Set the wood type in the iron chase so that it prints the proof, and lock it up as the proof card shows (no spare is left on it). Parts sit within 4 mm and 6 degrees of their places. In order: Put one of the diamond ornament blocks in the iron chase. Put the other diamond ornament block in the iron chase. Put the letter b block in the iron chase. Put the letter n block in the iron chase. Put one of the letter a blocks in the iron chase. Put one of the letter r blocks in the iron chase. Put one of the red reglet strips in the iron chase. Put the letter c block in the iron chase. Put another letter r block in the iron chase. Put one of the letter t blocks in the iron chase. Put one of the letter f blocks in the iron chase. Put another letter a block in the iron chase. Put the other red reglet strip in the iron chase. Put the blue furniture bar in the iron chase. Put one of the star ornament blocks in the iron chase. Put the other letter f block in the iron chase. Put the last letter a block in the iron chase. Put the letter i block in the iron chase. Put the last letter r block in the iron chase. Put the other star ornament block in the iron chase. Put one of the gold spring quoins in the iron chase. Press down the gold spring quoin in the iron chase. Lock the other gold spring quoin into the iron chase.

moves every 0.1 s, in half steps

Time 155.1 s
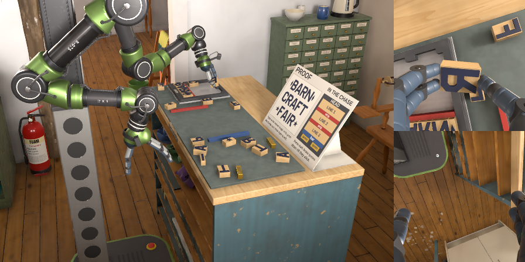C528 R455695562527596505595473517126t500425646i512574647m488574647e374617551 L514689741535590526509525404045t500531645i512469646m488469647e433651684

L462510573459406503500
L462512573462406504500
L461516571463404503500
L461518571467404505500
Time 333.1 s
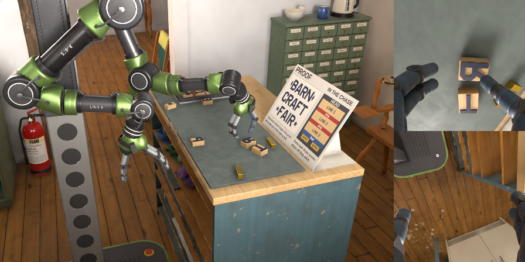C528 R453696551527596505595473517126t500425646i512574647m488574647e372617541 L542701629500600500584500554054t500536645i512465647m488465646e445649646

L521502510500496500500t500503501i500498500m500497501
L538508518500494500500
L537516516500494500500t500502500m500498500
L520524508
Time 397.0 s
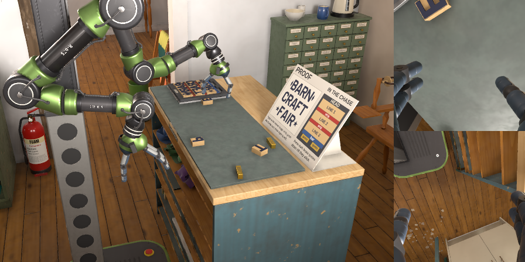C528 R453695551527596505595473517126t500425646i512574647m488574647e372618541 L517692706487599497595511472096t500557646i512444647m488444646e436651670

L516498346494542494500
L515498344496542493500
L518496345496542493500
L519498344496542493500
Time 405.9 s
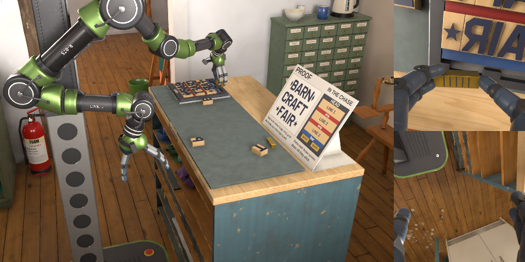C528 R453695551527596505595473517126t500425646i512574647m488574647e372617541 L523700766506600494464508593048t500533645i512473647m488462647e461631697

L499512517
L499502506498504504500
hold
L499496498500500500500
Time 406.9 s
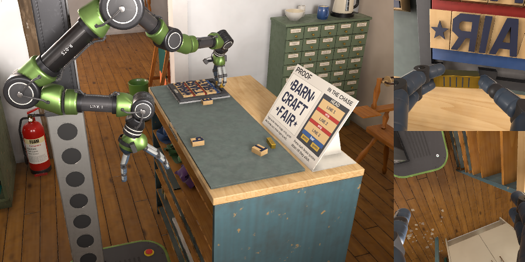C528 R453695551527596505595473517126t500425646i512574647m488574647e372617541 L523701768503599490467510594048t500533645i512473647m488462647e464626701

hold
hold
hold
L498502497502502503500
L497508495503506505500
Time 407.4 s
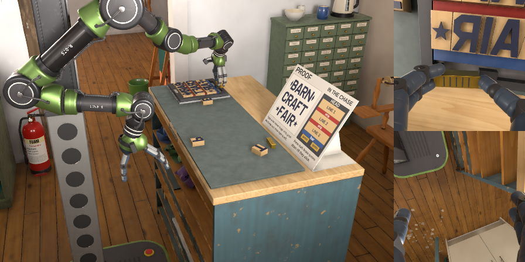C528 R453695551527596505595473517126t500425646i512574647m488574647e372617541 L523702768502600490468510594048t500533645i512473647m488462647e464626700

L497514495
L498516497
L498514497
L498512497
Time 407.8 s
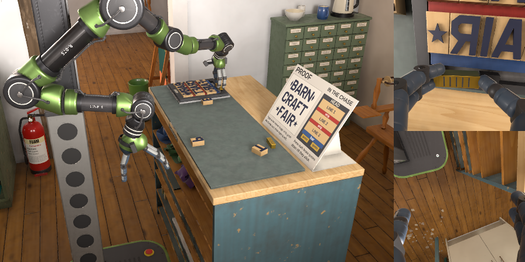C528 R453695551527596505595473517126t500425646i512574647m488574647e372617541 L522705768500600491470508595048t500533645i512473647m488462647e465626700

L498506501
L498502504
L497498502506500501500
L499500498509500503500
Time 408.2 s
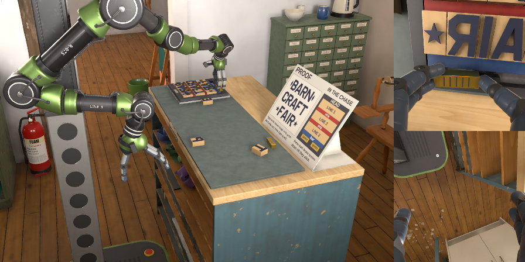C528 R453695551527596505595473517126t500425646i512574647m488574647e372617541 L522706768500600492470507595048t500533645i512473647m488462647e465625701

L500502493512500504500
L502504492515500505500
L502504492512500504500
L498504494
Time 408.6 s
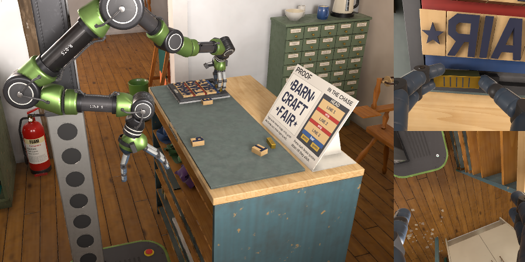C528 R453695551527596505595473517126t500425646i512574647m488574647e372617541 L522707768497600500470500595048t500533645i512473647m488462647e465627698

hold
hold
hold
Lt500491499i500500499m500513498
Lt500497500i500500499m500504500
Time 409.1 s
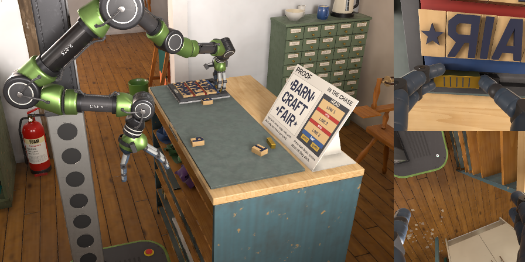C528 R453695551527596505595473517126t500425646i512574647m488574647e372617541 L522707768497600501470498595049t500533645i512473646m488462646e465627698

Lt500501500i500499500m500499500
Lt500502500i500497501m500498500
Lt500503500i500496501m500496500
Lt500503499i500495500m500495500
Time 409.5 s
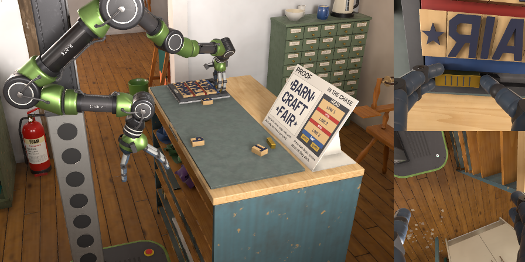C528 R453695551527596505595473517126t500425646i512574647m488574647e372617541 L522707768497600501470498595053t500536645i512471647m488460646e465627698

Lt500505500i500488500m500493500
L499498498m500493500
Lm500494500
hold
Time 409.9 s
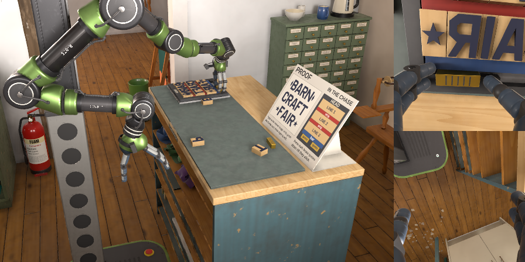C528 R453695551527596505595473517126t500425646i512574647m488574647e372617541 L522707768497600501470498595067t500541645i512461647m488454646e465627698

hold
L499490498499500496500
L498484497498500494500
L498478497498500494500m500503500
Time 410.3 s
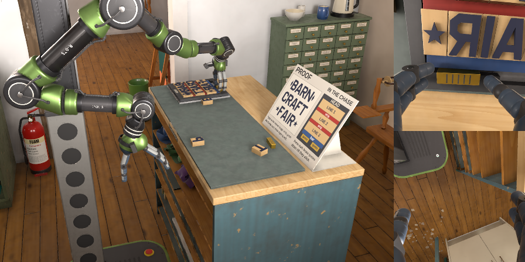C528 R453695551527596505595473517126t500425646i512574647m488574647e372617541 L522706768499600500470500595068t500541645i512460647m488452647e464628697

L499478496m500506500
L503482483m500507500
L508488473
L511494462m500503500
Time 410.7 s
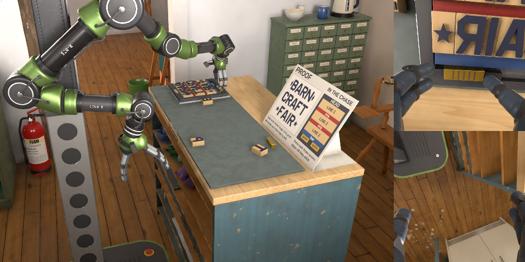C528 R453695551527596505595473517126t500425646i512574647m488574647e372617541 L523703766500600500470500595065t500541645i512460647m488458646e463630695

L511498459
L510500457
L512500461
L507506471
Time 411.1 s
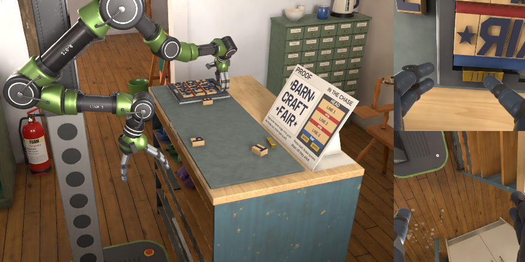C528 R453695551527596505595473517126t500425646i512574647m488574647e372617541 L526704758500600500470500595065t500541645i512460647m488459647e462633691

L505510485
L501512494
L501510497
L499510498
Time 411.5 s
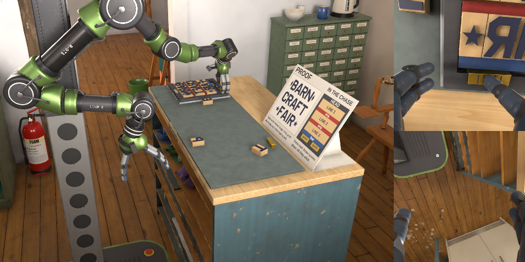C528 R453695551527596505595473517126t500425646i512574647m488574647e372617541 L526706757500600500470500595065t500541645i512460647m488459647e463633691

L499508498
Lt500501500
hold
hold
L499492498t500501501
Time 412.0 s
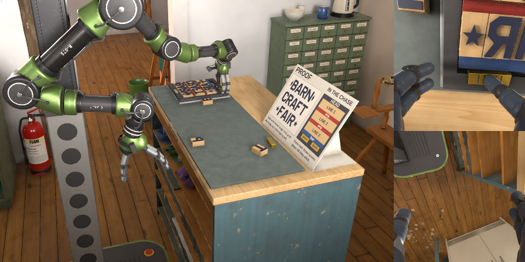C528 R453696551527596505595473517126t500425646i512574647m488574647e372617541 L526706757500600500469499595065t500541645i512460647m488459647e463632691

L499478498
L497458499
L496444498t500499500
L501446490499504498500
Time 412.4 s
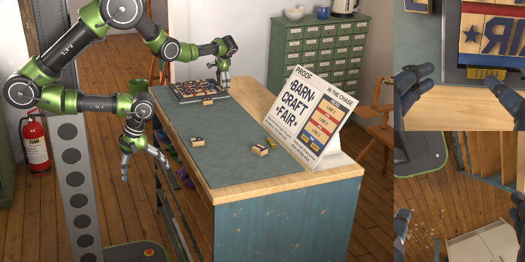C528 R453695551526596505595473517126t500425646i512574647m488574647e372618541 L526702757500600500470500595066t500542646i512460647m488459647e462634690

L505454478500508500500
L512464453500516500500
L520470429500524500500
L531472398500536500500
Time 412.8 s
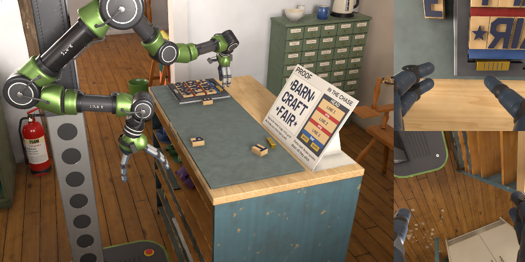C528 R453695551527596505595473517126t500425646i512574647m488574647e372617541 L528694751500600500477500597065t500542646i512460647m488459647e460637686

L538476377500544500500
L544482363500550500500
L548490358500552500500
L551496356498554501500
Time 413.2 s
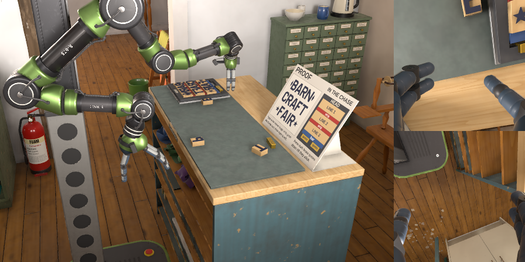C528 R453695551527596505595473517126t500425646i512574647m488574647e372617541 L536691729500600500505500600065t500542646i512460647m488459647e456642675

L551500359498554501500
L549502360499552498500
L549502363499552498500
L547502364499552498500
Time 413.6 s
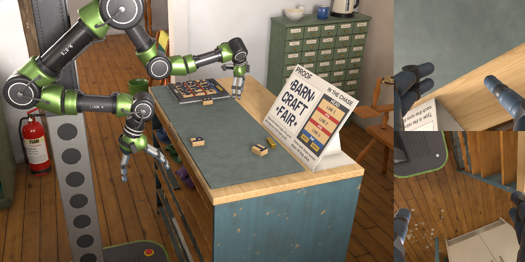C528 R453695551526596505595473517126t500425646i512574647m488574647e372618541 L545691705500600500536500593065t500542646i512460647m488459647e455644667

L546502362498554501500
L546500362497554499500
L546500362499552498500
L546500362499552498500
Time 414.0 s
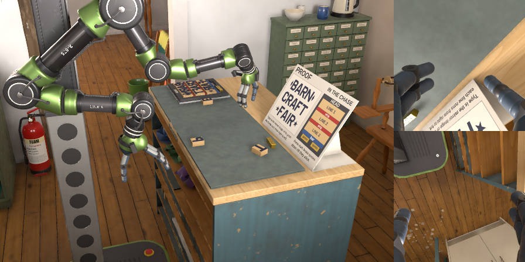C528 R453696551527596505595473517126t500425646i512574647m488574647e372617541 L552692685499600500560501580065t500542646i512460647m488459647e456644660

L546500362499552498500
L546502362500552500500
L547504361497552499500
L547512361497552499500
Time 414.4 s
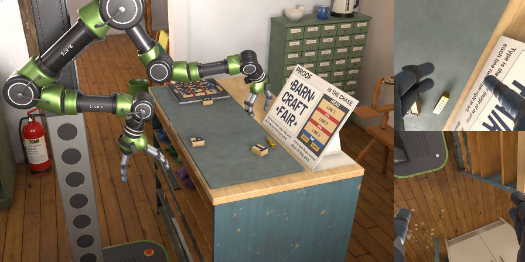C528 R453696551527596505595473517126t500425646i512574647m488574647e372617541 L561692658499600500584500555065t500542646i512460647m488459647e460642653

L544520363497552499500
L538524377499546498500
L533528397499538498500
L524528427499528498500
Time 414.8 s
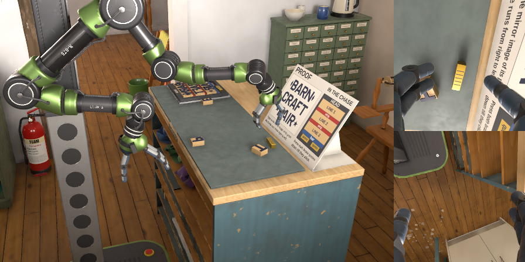C528 R453696551527596505595473517126t500425646i512574647m488574647e372617541 L568696637499600500596501530065t500542646i512460647m488459647e467638646

L514526452499518498500
L508518476
hold
hold
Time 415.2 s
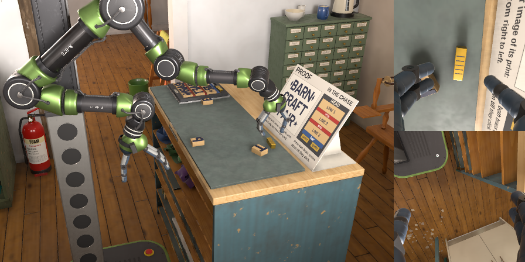C528 R453696551526596505595473517126t500425646i512574647m488574647e372617541 L571700631499600500598501522065t500542646i512460647m488459647e469636644

hold
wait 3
L498500504
L496500505
hold
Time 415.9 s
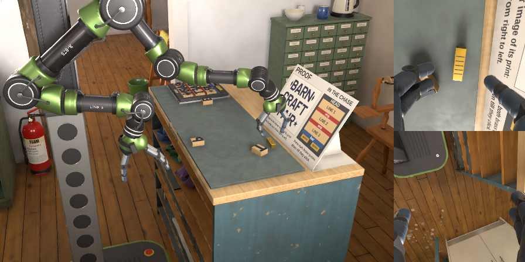C528 R453696551526596505595473517126t500425646i512574647m488574647e372617541 L571700631500600500598500522065t500542646i512460647m488459647e469636644

hold
hold
L498516501500502500500t500496500i500504500m500504500
L497534502t500488500i500512500m500512500
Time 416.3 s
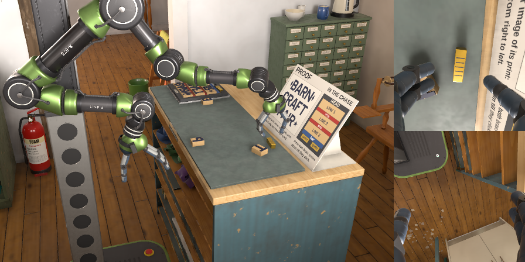C528 R453696551527596505595473517126t500425646i512574647m488574647e372617541 L570702631500600500598500521061t500539646i512462647m488461647e469636644

L498544504500502500500t500488500i500512500m500512500
L498544501500502500500t500488500i500512500m500512500
L498536501t500498500i500501500m500501500
L498528501t500494498i500504499m500504499
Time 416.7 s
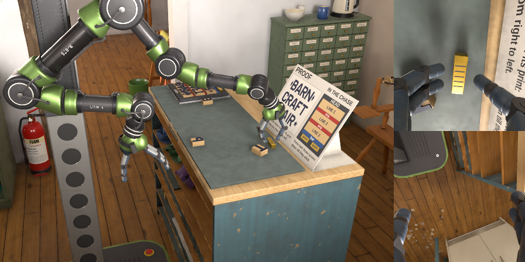C528 R453696551527596505595473517126t500425646i512574647m488574647e372617541 L570709631499600500598501520039t500528646i512472647m488472647e471635644

L498516501t500496500i500504500m500503500
L497508499t500495500i500505500m500505500
L497502499i500504500m500504500
Lt500498500i500502500m500501500
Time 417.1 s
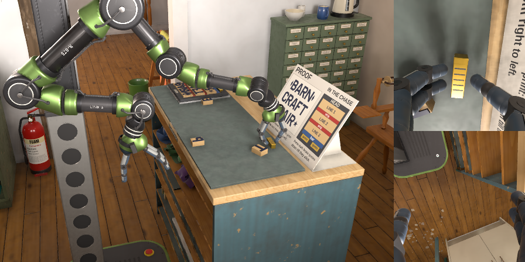C528 R453696551526596505595473517126t500425646i512574647m488574647e372617541 L570711631499600500598501520029t500523645i512477646m488476646e471634644

Lt500493498i500505499m500505499
Lt500499500i500501500m500501500
Lt500502500m500501500
hold
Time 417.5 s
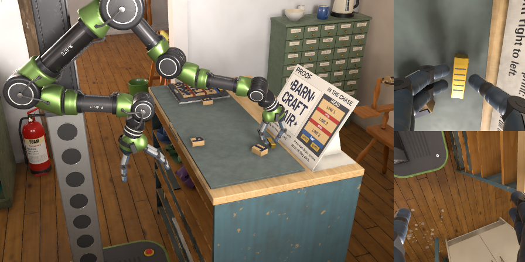C528 R453696551526596505595473517126t500425646i512574647m488574647e372617541 L570711631499600500598501520026t500522645i512479646m488478646e471634644

Lt500496500i500504500m500504500
Lt500496500
Li500504500m500504500
Lt500496500i500504500m500504500
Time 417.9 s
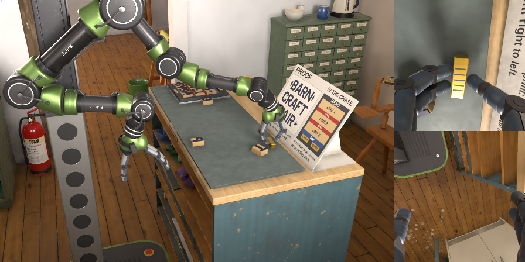C528 R453696551526596505595473517126t500425646i512574647m488574647e372617541 L570711631499600500598501520019t500518645i512483646m488482646e471634644

Li500504500m500504500
Lt500496500i500504500m500504500
Lt500499500i500501500m500499500
Lt500495498i500504498m500503499
Lt500490496i500508497m500507497
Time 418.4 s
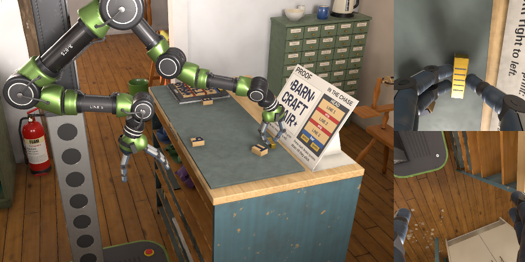C528 R453696551527596505595473517126t500425646i512574647m488574647e372617541 L570711631499600500598501520015t500516645i512485646m488484646e471634644

Lt500488494i500510496m500510496
L498494501m500509497
L498486501t500489496i500510496m500509497
L500472500
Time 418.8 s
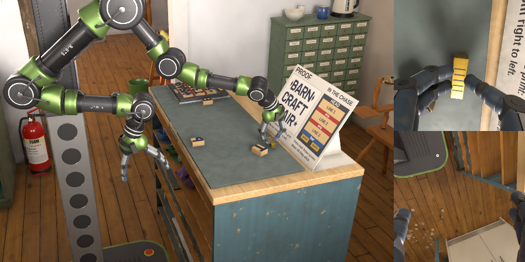C528 R453696551526596505595473517126t500425646i512574647m488574647e372617541 L570710631499600500598501520013t500515644i512485646m488484646e471634644

L500454500m500510497
L499448503500496500500
L496456508500490500500
L492466517500478500500
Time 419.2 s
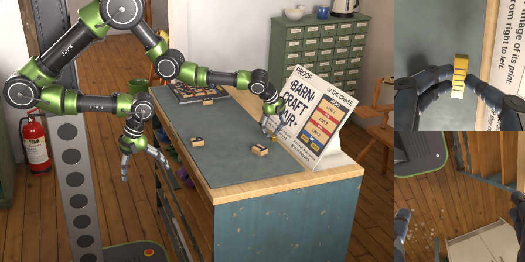C528 R453696551526596505595473517126t500425646i512574647m488574647e372617541 L570703632500600500597501524013t500515644i512485646m488485646e470635645

L490472528501464497500
L484474542499446496500
L478474558500426493500
L473474568499414491500
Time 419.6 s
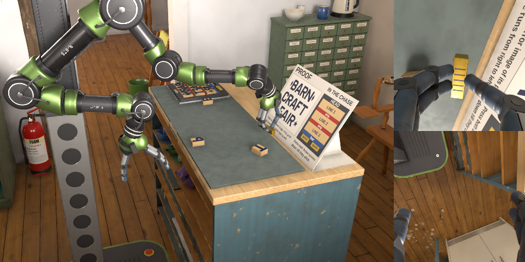C528 R453696551526596505595473517126t500425646i512574647m488574647e372617541 L568699639502600500584498555013t500515645i512485646m488485646e467637646

L472474571499406491500
L471474572497404492500
L472472574495404489500
L472474574494404487500
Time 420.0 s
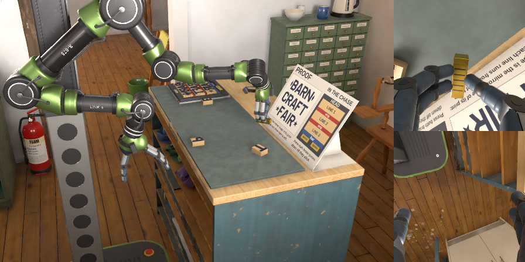C528 R453696551526596505595473517126t500425646i512574647m488574647e372617541 L564694652509600500542497591013t500515645i512485646m488485646e466638648

L472476574493404486500
L472478574491404482500
L472480574491404479500
L471482572489406476500
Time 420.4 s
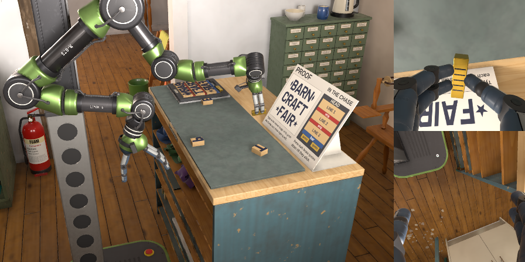C528 R453696551526596505595473517126t500425646i512574647m488574647e372617541 L559691664520598502486501599013t500515645i512485646m488485646e465639651

L470482570486406476500
L468484571483408470500
L469482573481408467500
L469484573479408464500
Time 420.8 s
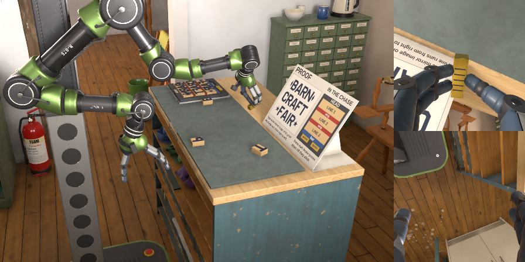C528 R453696551526596505595473517126t500425646i512574647m488574647e372617541 L555688677535593507438517577013t500515645i512485646m488485646e461642656

L469484573476410460500
L468486571474412460500
L470486570471414457500
L469488569468416459500
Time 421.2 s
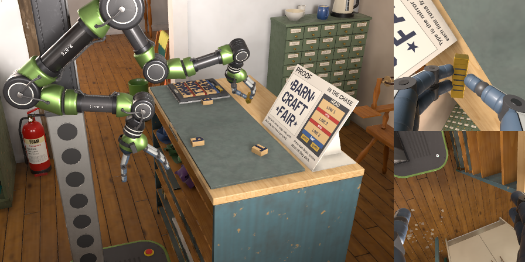C528 R453696551526596505595473517126t500425646i512574647m488574647e372617541 L551686689551584515417545533013t500515645i512485646m488485646e454645661

L470492570466416463500
L472492571462418468500
L474494570459420474500
L475496571458420480500
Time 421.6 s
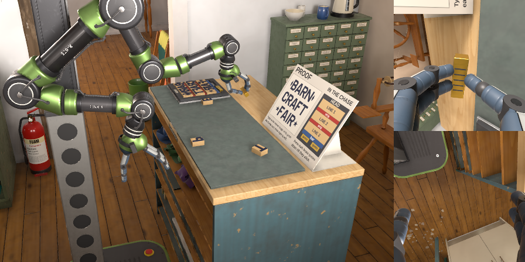C528 R453695551527596505595473517126t500425646i512574647m488574647e372617541 L546685701557579524424561480013t500515645i512485646m488485646e448648665

L474500570456420484500
L473500573456420488500
L473502573455418494500
L475502571454416499500
